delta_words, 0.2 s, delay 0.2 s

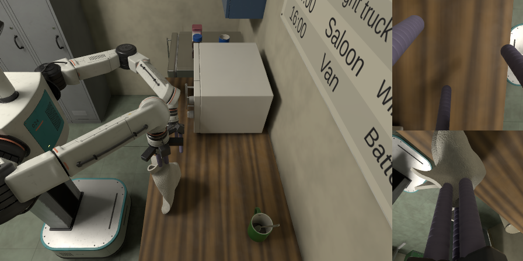R -117 732 491, 0 100 0, 100 0 0, 12. L -108 913 693, 2 85 -52, -97 -12 -23, 110. Camera 1842, 0 75 66, 100 0 0

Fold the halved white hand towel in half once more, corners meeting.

R right 59 down 13 tipleft 2 close 5 L right 0 tipaway 0
